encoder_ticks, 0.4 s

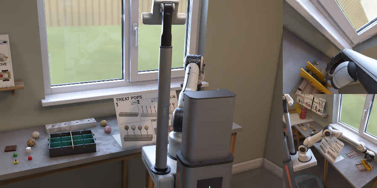R joints 29 45 73 11 24 -46, 786 -370 89, 5 -22 -97, 99 -11 8, 14, tips 22 49 177, 34 84 178, 9 84 178, -14 57 94, -31 55 85. Torso joints 481. Base. Camera -1197 548 832, 92 -24 -30, -25 -97 2
2378,2559,2874,2169,2319,1524,14,22,49,177,34,84,178,9,84,178,-14,57,94,-31,55,85,481,0,0,2048

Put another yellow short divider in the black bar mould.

2377,2566,2883,2184,2302,1518,14,22,49,177,34,85,179,9,84,178,-14,57,93,-30,55,85,481,0,0,2048
